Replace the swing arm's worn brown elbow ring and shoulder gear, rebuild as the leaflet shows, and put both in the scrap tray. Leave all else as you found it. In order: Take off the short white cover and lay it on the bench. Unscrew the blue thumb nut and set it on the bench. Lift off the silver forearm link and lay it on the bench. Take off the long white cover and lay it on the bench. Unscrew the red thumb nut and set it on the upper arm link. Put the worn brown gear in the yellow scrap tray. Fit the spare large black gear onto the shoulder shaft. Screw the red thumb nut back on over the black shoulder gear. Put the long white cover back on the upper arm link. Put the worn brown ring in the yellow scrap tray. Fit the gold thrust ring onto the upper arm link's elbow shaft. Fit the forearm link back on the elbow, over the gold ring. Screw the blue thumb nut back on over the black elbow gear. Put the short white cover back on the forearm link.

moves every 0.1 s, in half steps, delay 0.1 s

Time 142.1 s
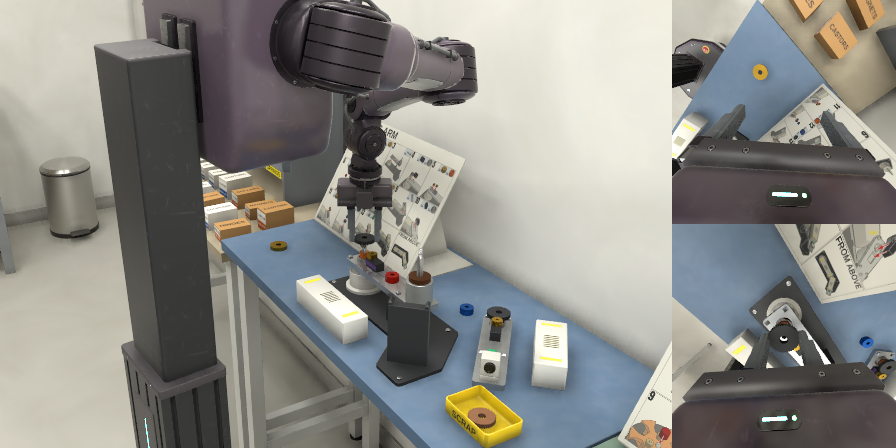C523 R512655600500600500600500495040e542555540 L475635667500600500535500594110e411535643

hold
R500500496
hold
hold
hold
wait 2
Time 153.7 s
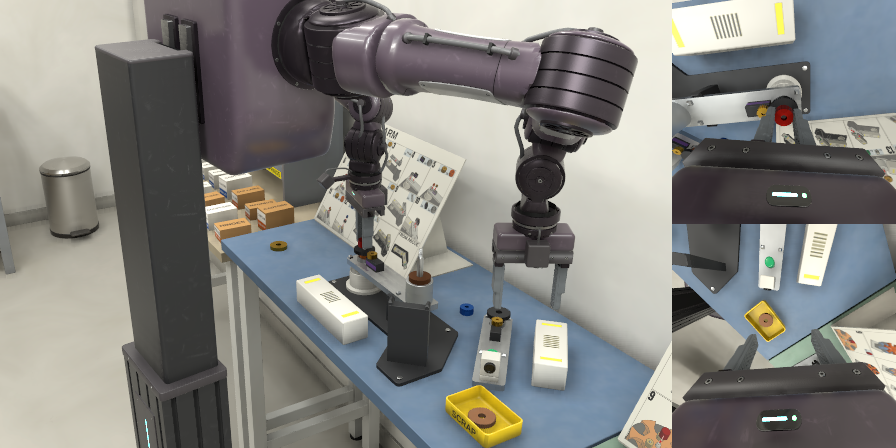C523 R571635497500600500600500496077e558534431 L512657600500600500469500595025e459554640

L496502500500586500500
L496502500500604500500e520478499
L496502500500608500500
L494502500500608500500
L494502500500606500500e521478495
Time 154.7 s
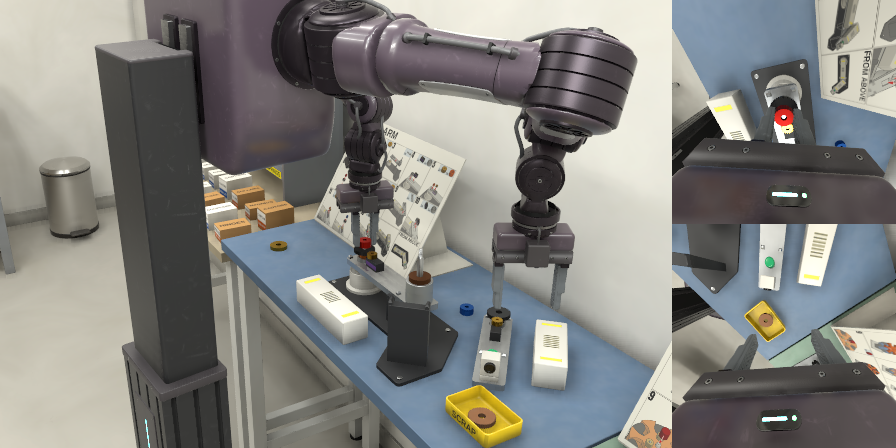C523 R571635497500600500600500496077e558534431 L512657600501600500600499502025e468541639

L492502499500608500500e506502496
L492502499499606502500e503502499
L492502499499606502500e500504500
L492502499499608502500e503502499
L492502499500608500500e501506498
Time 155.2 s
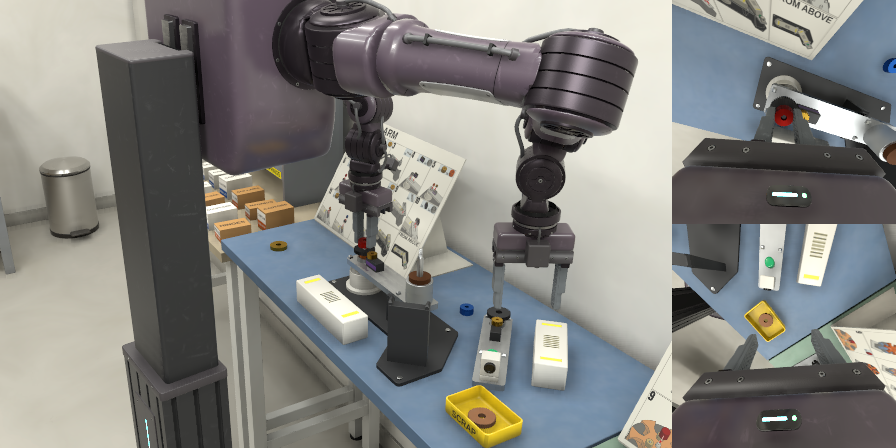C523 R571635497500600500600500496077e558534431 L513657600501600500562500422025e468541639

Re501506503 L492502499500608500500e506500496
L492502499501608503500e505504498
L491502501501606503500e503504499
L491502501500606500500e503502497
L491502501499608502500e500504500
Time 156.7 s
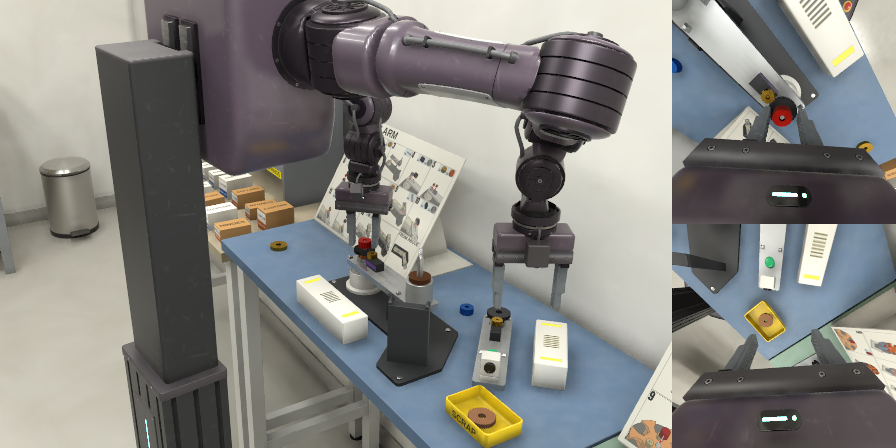C523 R571635497500600500600500496077e558534431 L512658600500600500404500529038e471538638

hold
hold
hold
L498500499500456500500
L498500499500412500500
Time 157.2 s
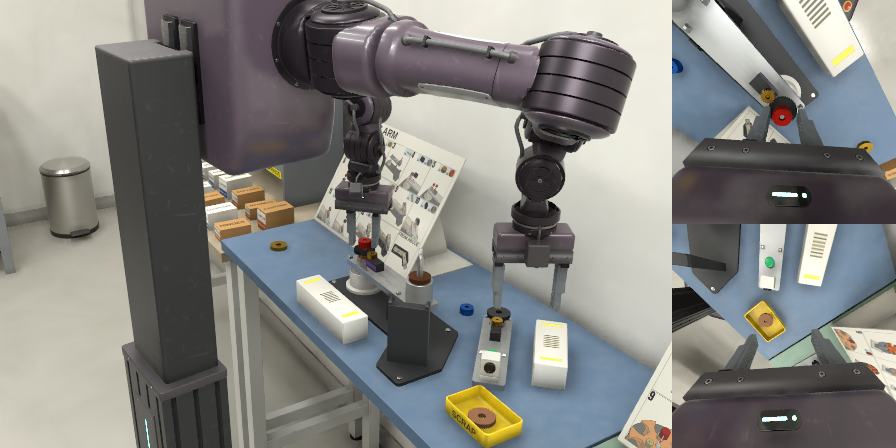C523 R571635497500600500600500496077e558534431 L512658600500600500404500529038e471538638

L495500502500400500500
L497498501500400500500
L498498499500398500500
L498500499500398500500
L496500500500400500500e489520500
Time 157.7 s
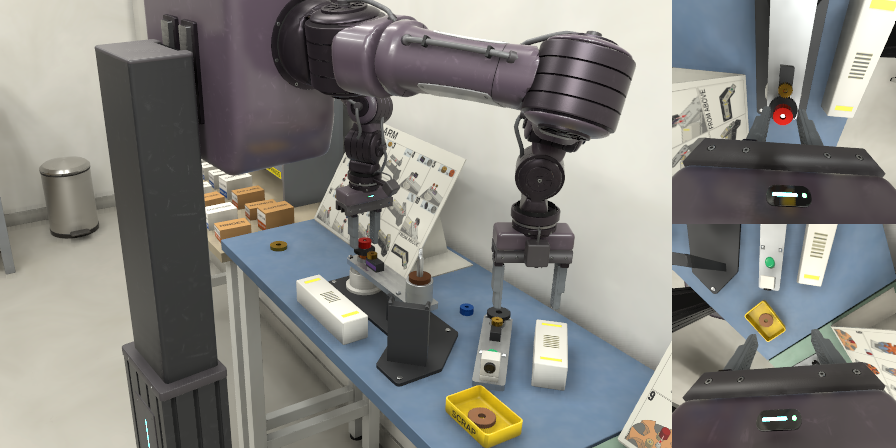C523 R571635497500600500600500496077e558534431 L512657600500600500419500441038e466545640

L497500501502400501500
L498498499501398498500
L496498500501398498500
L496500500500398500500
L498500499500400500500
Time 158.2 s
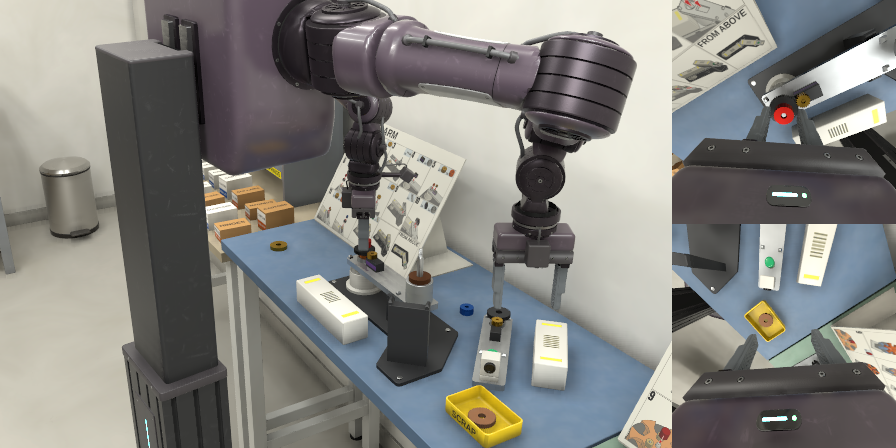C523 R571635497500600500600500496077e558534431 L512657600500600500514500401038e460553640

L498500499500400500500
L498498499500398500500e492516497
L497498501500398500500
L497500501500400500500
L496500500502400501500
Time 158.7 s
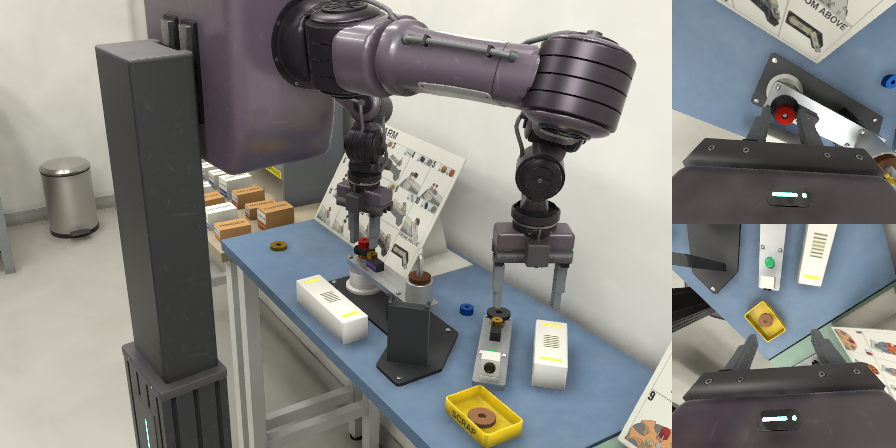C523 R571635497500600500600500496077e558534431 L512657600500600500585500448038e457557640

L498498499502398501500
L498498499500398500500e495514496
L497500501501400498500
L497500501501400498500
L496500499500398500500
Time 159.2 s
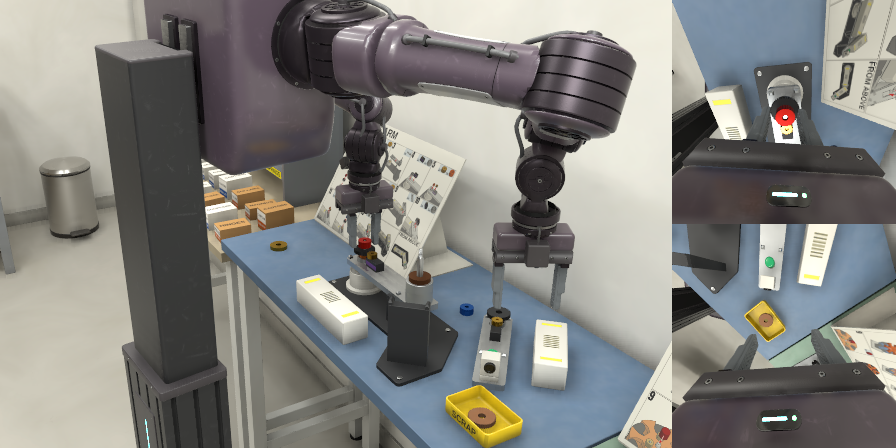C523 R571635497500600500600500496077e558534431 L512657600500600500586500550038e453563638

L498498499500398500500
L498498499500400500500e500510496
L498500499500400500500e508494501
L498498499500398500500
L498498499500398500500e503500499
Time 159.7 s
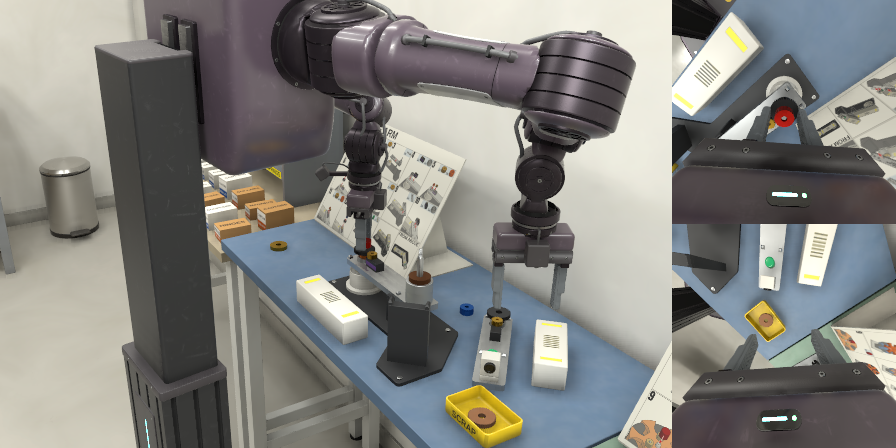C523 R571635497500600500600500496077e558534431 L512657600500600500506500600038e453566638

L496500500500406500500e504496501
L497498501500442500500
hold
hold
L496500499500500500462
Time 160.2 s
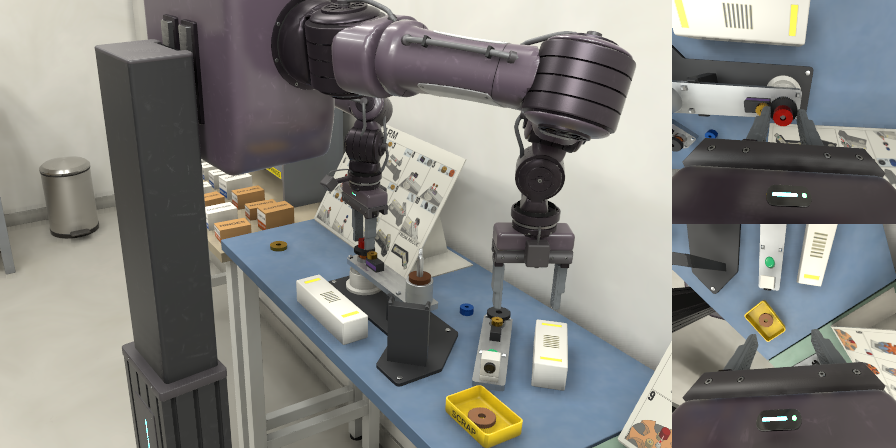C523 R571635497500600500600500496077e558534431 L512657600500600500453500588038e453565638

hold
hold
hold
hold
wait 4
L497500501501544498500
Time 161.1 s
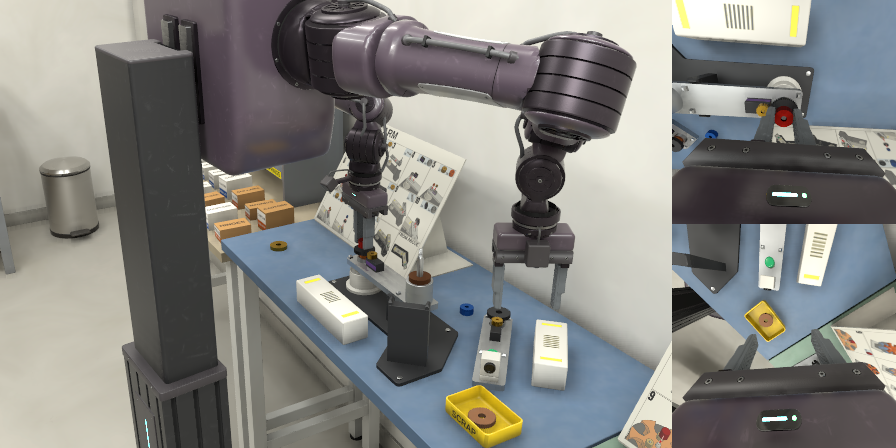C523 R571635497500600500600500496077e558534431 L512657600500600500453500588025e453565638

L497500501500588500500
L497500501500600500500e513480505
L497500501500600500500
L498500499500602500500
L498500499498602499500
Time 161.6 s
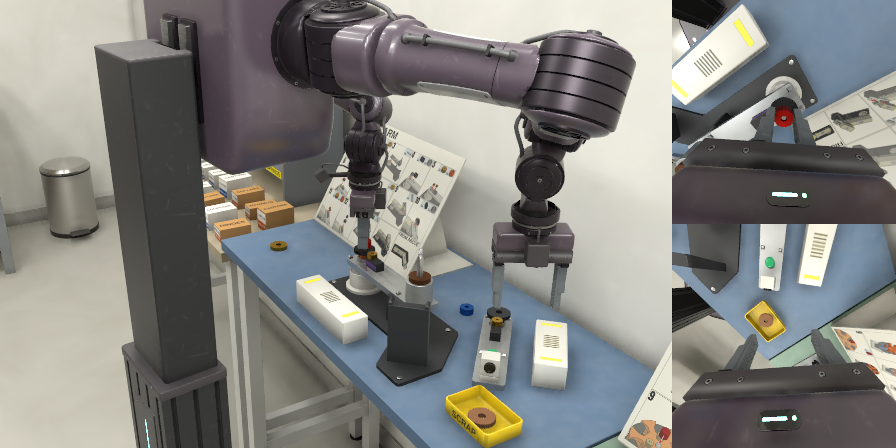C523 R571635497500600500600500496077e558534431 L512657600500600501532500595025e455561639

L497500497498602499500e516478504
L497500497500602500500
L497500497500602500500
L495500496499602502500
L495500496499602502500
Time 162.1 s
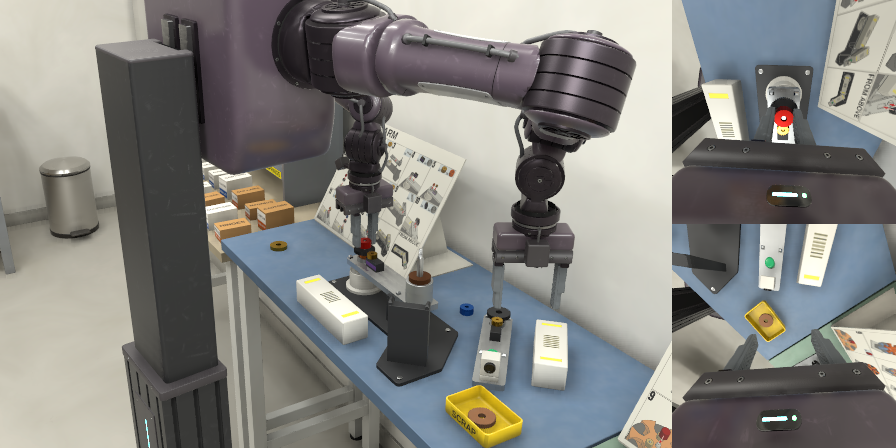C523 R571635497500600500600500496077e558534431 L512657601500600501594499535025e458556640

L493500495499602502500e516478502
L493500495499602502500e519476501
L491500495499602502500e520478499
L491500495499602502500e517478500
L491500497499602502500e518478498
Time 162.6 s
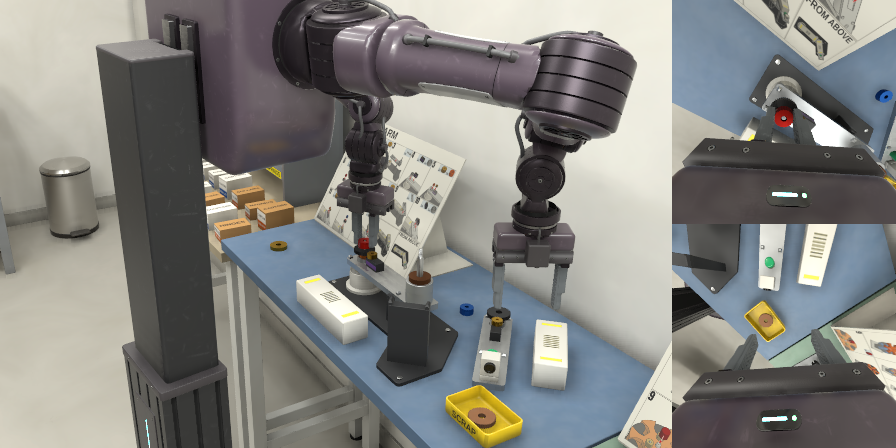C523 R571635497500600500600500496077e558534431 L513657601501600500581500442025e462550640

L489500496499602502500e518480496
L488500498499602502500e521478495
L488500498501600503500
L487500500501600503500
L489500500501602503500
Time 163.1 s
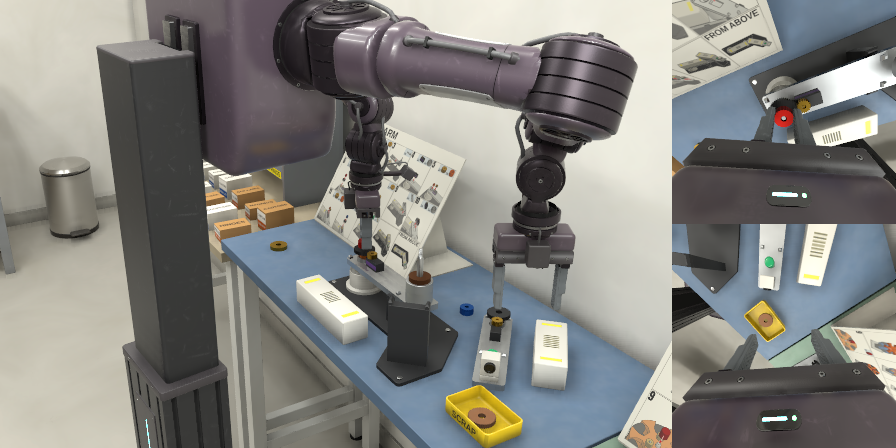C523 R571635497500600500600500496077e558535431 L513658600501600500497500400025e466544640

L489500502501602503500e510490497
L489500502501602503500e505500498
L489500502502602501500e505498498
L490500505502602501500e500502500
L490500505502602501500e503504497
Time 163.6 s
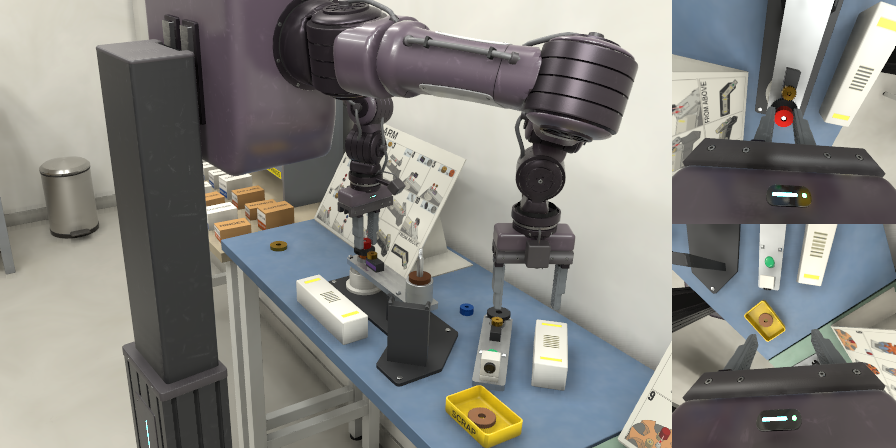C523 R571635497500600500600500496077e558535431 L513658600501600499415500447025e469541639

L492500505502600501500
L492500505502594501513
L493500506502558501500
hold
L494500504502502501500
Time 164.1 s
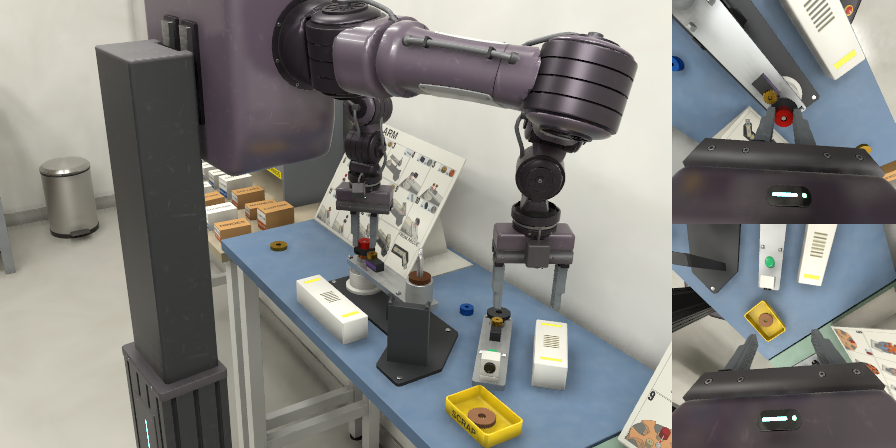C523 R571635496500600500600500496077e558534431 L512658599500600499404500528025e471539638

hold
L497498503
hold
hold
hold
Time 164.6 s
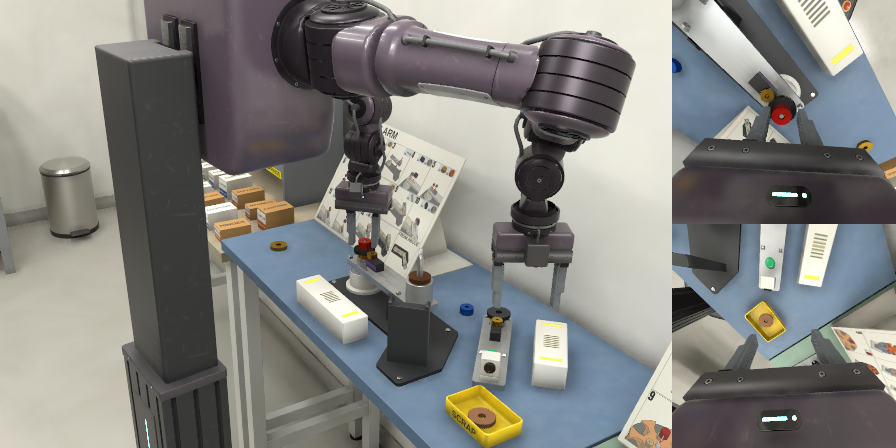C523 R571635497500600500600500496077e558534431 L512658600500600500404500529038e471538638

hold
hold
L498500499500456500500
L498500499500412500500
L496500500501400498500
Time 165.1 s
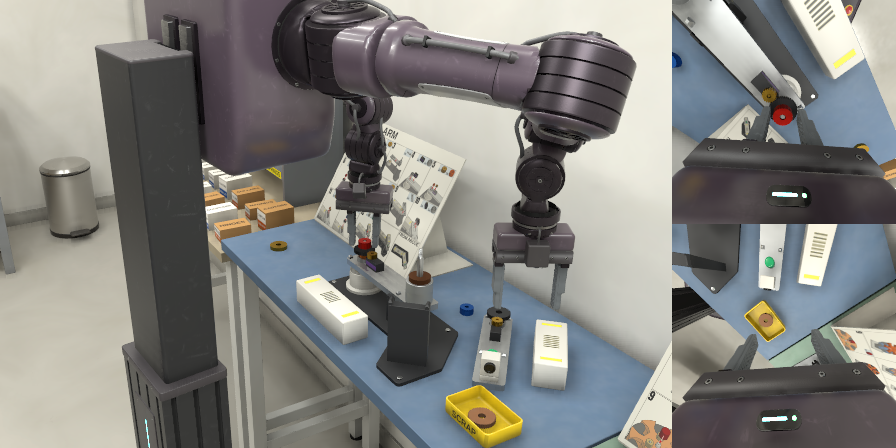C523 R571635497500600500600500496077e558534431 L512658600500600500401500515038e470540638

L496498500501400498500
L497498501500398500500
L499500502500398500500
L497500501500400500500
L498500499500400500500
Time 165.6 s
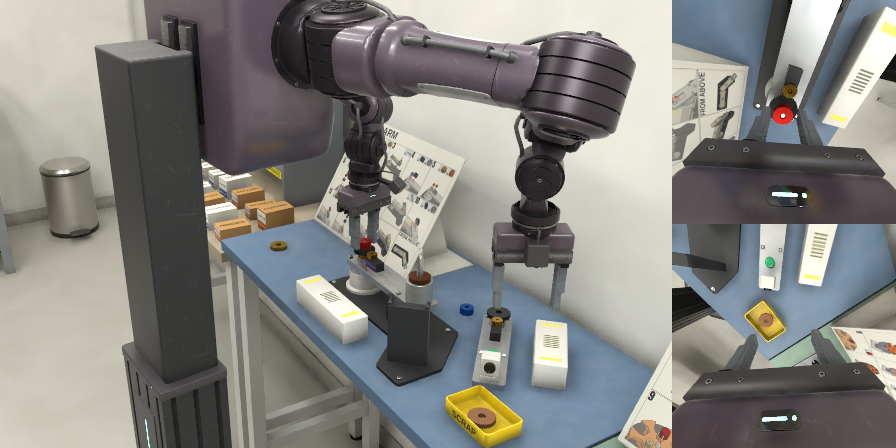C523 R571635497500600500600500496077e558534431 L512658600500600500440500420038e463549640

L496500499501398498500e490520498
L496498499501398498500
L498498499500398500500
L497500501500400500500
L497500501500400500500
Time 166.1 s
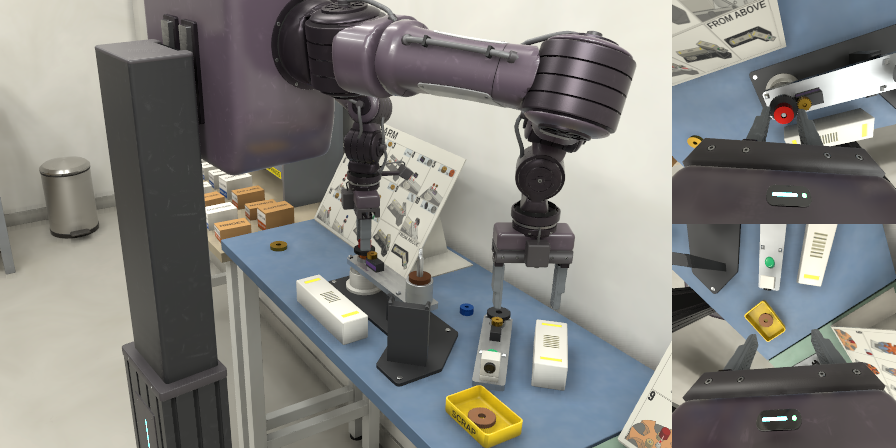C523 R571635497500600500600500496077e558534431 L512658600500600500524500403038e460553640

L498500499500398500500
L496500500502398501500e495516496
L496498500500400500500
L498498499500400500500
L498500499500398500500
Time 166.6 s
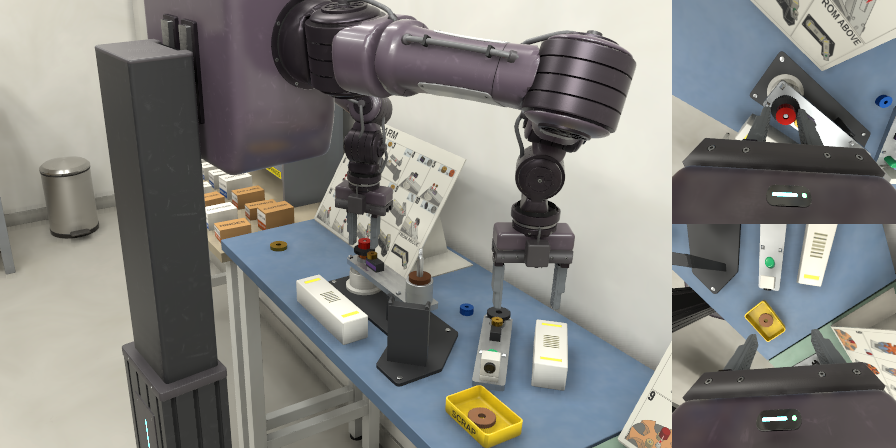C523 R571635497500600500600500496077e558534431 L512658600500600500597500475038e456560639

L497500501500398500500
L497498501500400500500e495514496
L498498499500400500500
L498500499500398500500
L496500499502398501500
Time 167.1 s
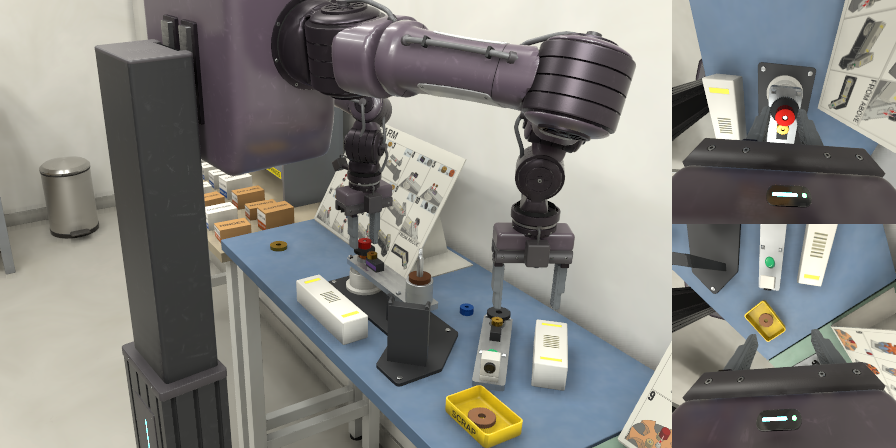C523 R571635497500600500600500496077e558535431 L512657600500600500581500558038e453564638

L496498499502398501500e500510496
L498498499500398500500e504496500
L497500501500400500500
L497500501500400500500e504496501
L498500499501406498500
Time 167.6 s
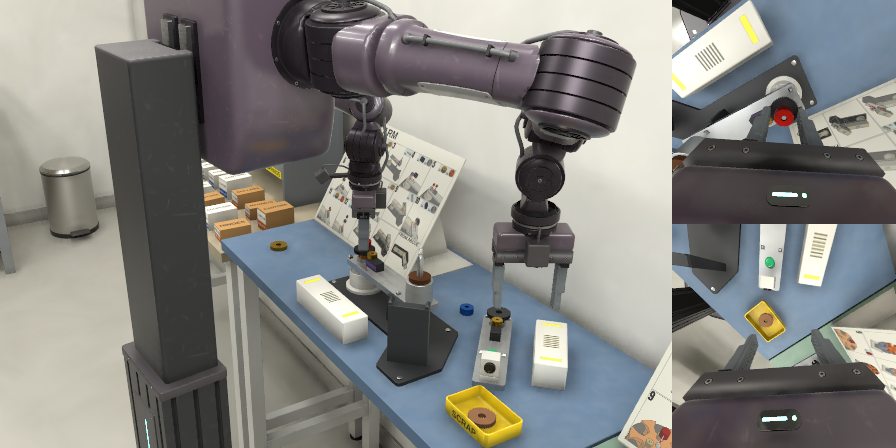C523 R571635497500600500600500496077e558534431 L512658600500600500486500599038e453566638

L500498500501442498500e502498501
L496500499500480500500
L497498501
L496498500500500500462
hold
hold
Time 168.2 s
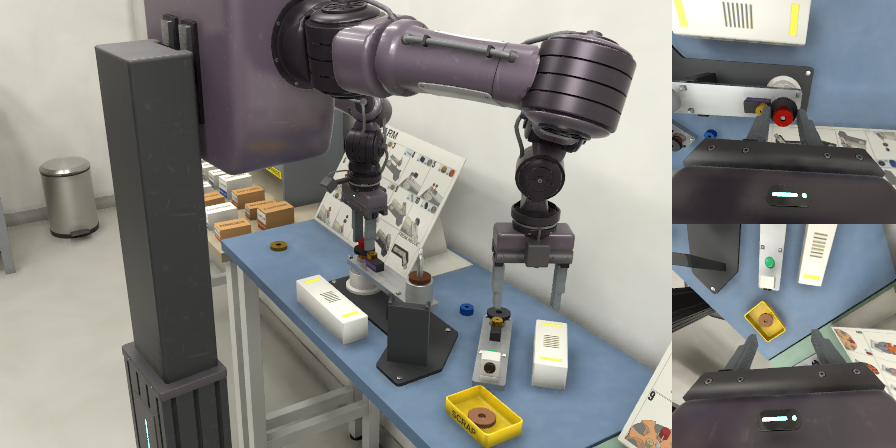C523 R571635497500600500600500496077e558534431 L512658600500600500452500588038e453566638

L498500499
hold
hold
hold
hold
L497500501500544500500
